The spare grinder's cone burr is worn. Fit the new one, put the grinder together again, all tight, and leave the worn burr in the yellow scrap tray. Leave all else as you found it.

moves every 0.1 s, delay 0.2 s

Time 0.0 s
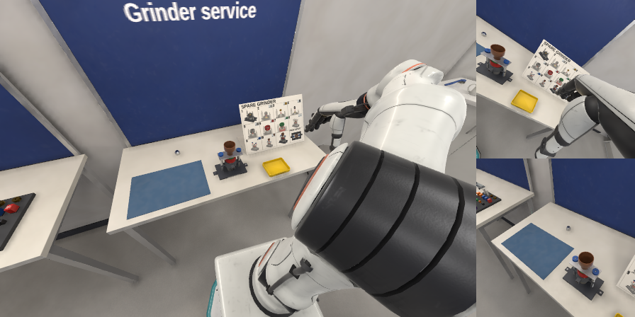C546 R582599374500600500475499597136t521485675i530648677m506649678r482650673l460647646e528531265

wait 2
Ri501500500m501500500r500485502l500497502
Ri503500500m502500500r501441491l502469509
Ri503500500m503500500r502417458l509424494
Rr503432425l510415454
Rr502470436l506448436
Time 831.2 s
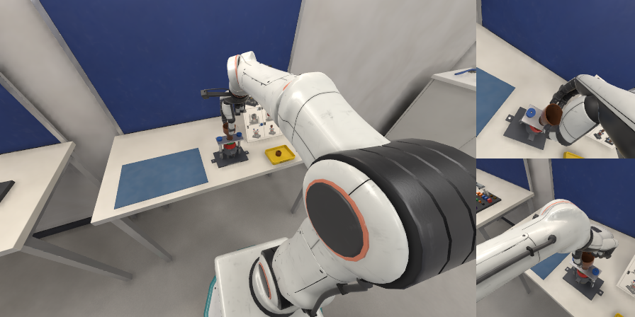C546 R489601397499600500475499597049t523529677i534600678m509600678r486560580l469559572e530532266

R501501500
R500501500
hold
R501501499
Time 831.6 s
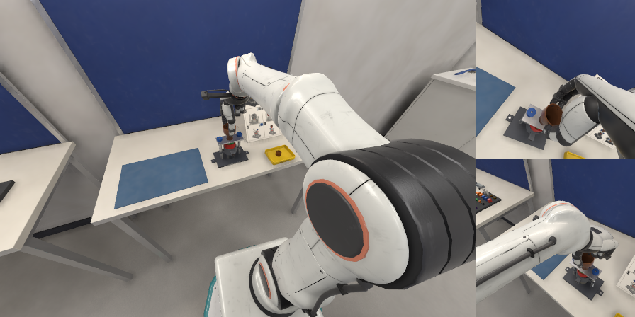C546 R489602397499600501475499597049t522529677i534600678m509600678r486560580l469559572e530532266

hold
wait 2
Rt500508499i499495499m500497499
Rt499500500i500499500m500499500
Rt500499500i500501500m500501500
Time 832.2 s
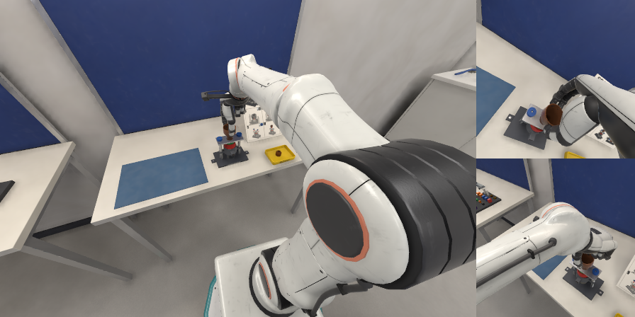C546 R489603397499600500475499597049t522529677i534600678m509600678r486560580l469559572e530532266

Rt500499500i500502500m500502500
Rt501499500i500503500m500503500
Rt500498500i500503500m500503500
Rt500493500i500510500m500508500r500499502l501498505
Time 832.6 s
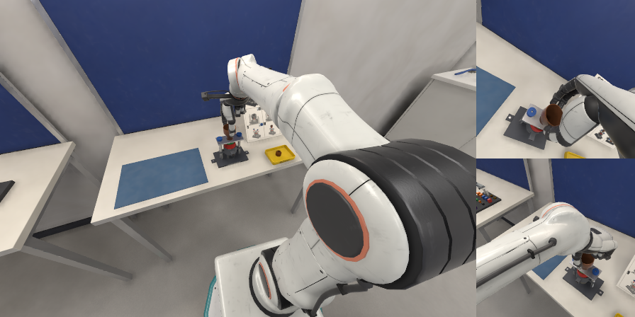C546 R489603397499600500475499597054t522527677i534601679m509602678r486560580l469559572e530532266

Rt499488500i500514500m500513500r500497509l500498504
Rt500491500m500511500l501497508
Rt500496500r500499504l500499504
Rm500502500r500500503
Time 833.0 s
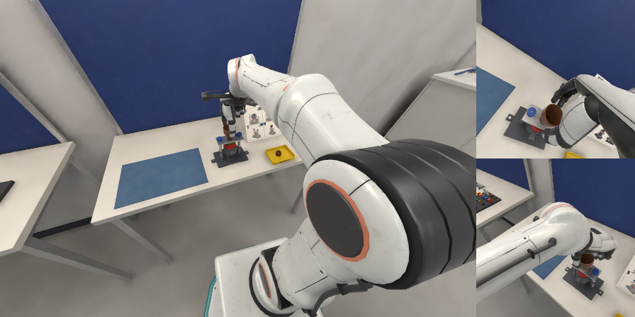C546 R489603397499600500475499597075t521518677i534614679m509613678r486558586l469557576e530532266

Rr500500503l500500502
Rr500499504
Rr500500503l501500502
Rr500500503l501500502
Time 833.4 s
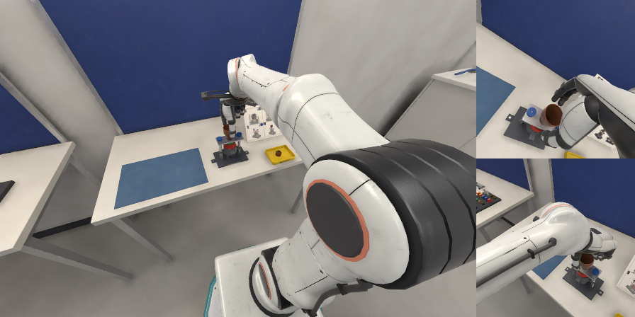C546 R489603397499600500475499597080t522516677i534617679m509617678r486557590l469556581e530532266

Rl500500502
Rl500500502
R501497500l500499502
R501492500
R501486500t500499500i499501500m500501500
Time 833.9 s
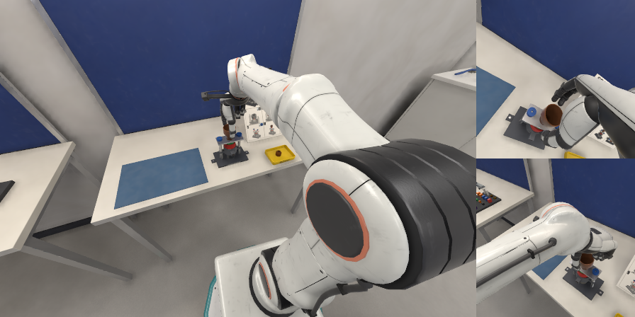C546 R489603397499600500475499597080t522516677i534617679m509617678r486557594l469556584e530532266

R500480499
R500475499m500501500
R500472499m500501500
R501471499t500499500i500502500m500501500
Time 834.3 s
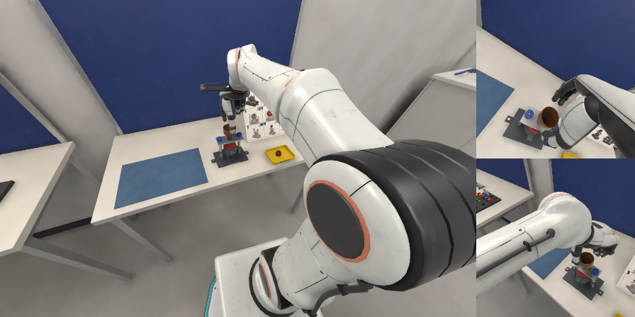C546 R489597397499600501475499597081t522515677i533617679m509617678r486557594l469555585e530532266

R501470497m500501500
R503472493t500498500m500502500
R504473487
R504476482t500498500i500501500
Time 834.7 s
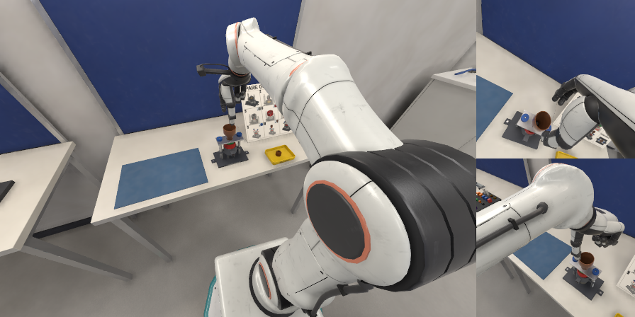C546 R489585396499600501475499597083t522515677i533619679m509618678r486557594l469555585e530532266

R504478478m500501500
R505481476t500498500i500502500m500501500
R505483476t500499500m500501500
R505484477t500499500m500502500
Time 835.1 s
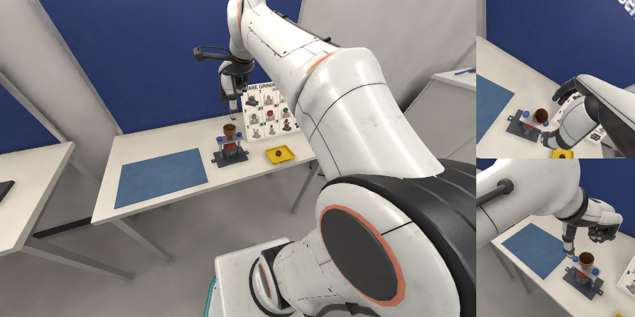C546 R491574388499600501475499597086t521513677i533620679m509620678r486557594l469555585e531532261

R504485481t500499500
R503488486m500501500
R502492490
R502495494
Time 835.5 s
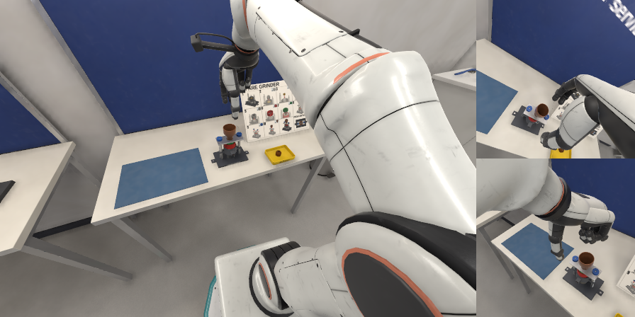C546 R493568380499600501476498597088t521512677i533621679m509622678r486557594l469555585e534533254

hold
hold
hold
hold
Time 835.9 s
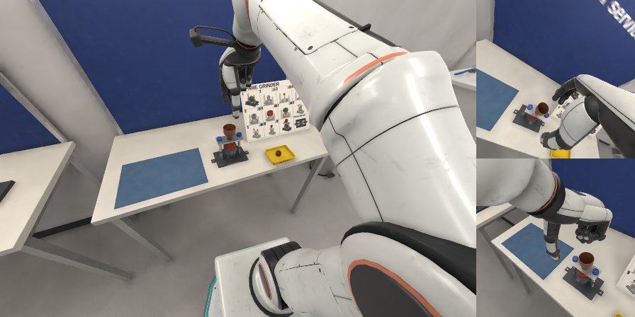C546 R493565377499600501475499597089t521511677i533621679m509622678r486557594l469555585e534533252

hold
R500500500
hold
hold
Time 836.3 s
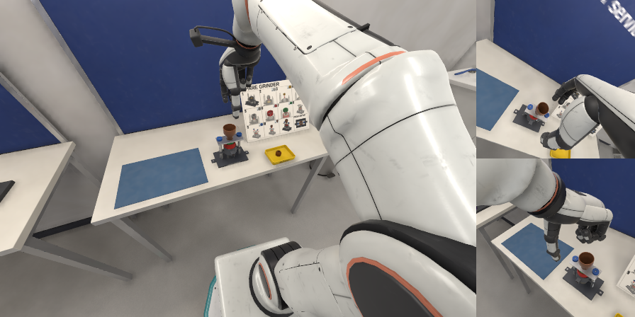C546 R493565377499600501475499597089t521511677i533621679m509622678r486557594l469555585e534533252

hold
hold
hold
hold
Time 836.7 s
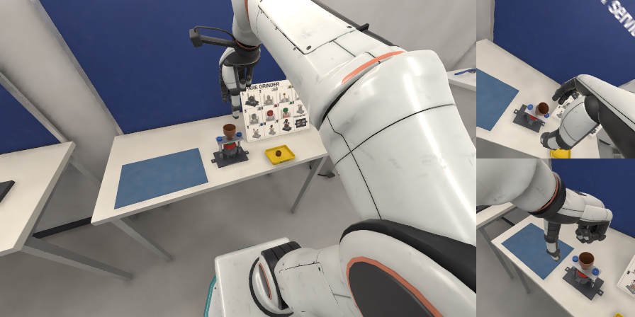C546 R493565377499600500475499597089t521511677i533621679m509622678r486557594l469555585e534533252

done
